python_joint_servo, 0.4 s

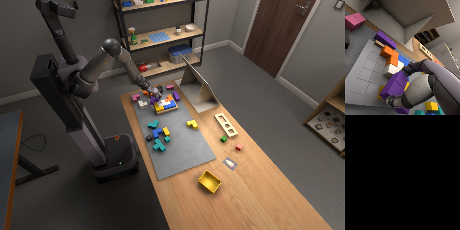R joints 135 -5 17 118 -115 -33 146, 482 -84 918, 0 -1 -100, 92 -38 0, 54, tips 13 6 105, 20 72 105, 6 72 105, -8 36 47. Torso joints 813. Base. Camera 334 -1023 1820, 18 62 -76, 95 -30 -1
arm.servo_j([2.350, -0.090, 0.295, 2.051, -2.010, -0.571, 2.548])
arm.gripper.move(0.054)
arm.move_thumb(0.013, 0.006, 0.105)
arm.move_index(0.020, 0.072, 0.105)
arm.move_middle(0.006, 0.072, 0.105)
arm.move_ring(-0.008, 0.036, 0.047)
torso.move(0.813)
base.move(0.000, 0.000, 0.000)

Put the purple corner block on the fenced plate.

arm.servo_j([2.265, 0.027, 0.291, 1.924, -2.402, -0.404, 2.397])
arm.gripper.move(0.039)
arm.move_thumb(0.014, 0.034, 0.100)
arm.move_index(0.019, 0.060, 0.105)
arm.move_middle(0.005, 0.057, 0.102)
